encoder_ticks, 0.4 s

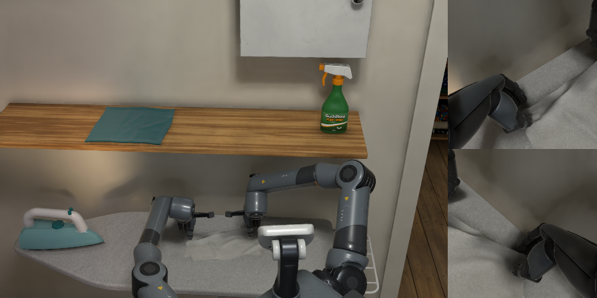R joints -46 140 35 102 -99 54 -92, 549 -337 906, 2 -2 -100, 76 -65 3, 31, tips 17 23 124, 26 70 125, 6 70 125, -15 70 121. L joints 92 14 -79 42 -94 49 -164, 676 -170 904, 2 -2 -100, -83 55 -3, 31, tips 17 -23 124, 26 -70 125, 6 -70 124, -15 -70 121. Torso joints 556. Camera -562 665 2200, 65 -53 -54, -64 -77 -2
1530,3636,2448,3211,926,2662,1006,31,17,23,124,26,70,125,6,70,125,-15,70,121,3094,2209,1154,2526,975,2606,177,31,17,-23,124,26,-70,125,6,-70,124,-15,-70,121,556

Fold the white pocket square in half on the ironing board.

1558,3618,2447,3213,942,2684,977,31,17,23,124,25,70,125,6,70,125,-14,70,121,3110,2215,1163,2526,983,2623,172,31,17,-23,124,26,-71,125,6,-71,125,-15,-70,121,556
